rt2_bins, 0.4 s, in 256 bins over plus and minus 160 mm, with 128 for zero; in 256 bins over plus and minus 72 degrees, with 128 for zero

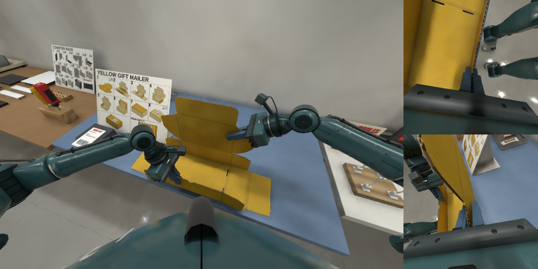R 458 -100 189, 30 75 -59, 92 -38 -1, 8. L 362 83 59, -14 -38 -91, -94 33 0, 3. Base. Head 0 45. Camera 111 0 540, 71 0 -71, 0 -100 0

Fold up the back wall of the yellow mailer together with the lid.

0 128 128 127 128 128 128 255 128 128 128 128 128 128 254 128 128 128 128 128
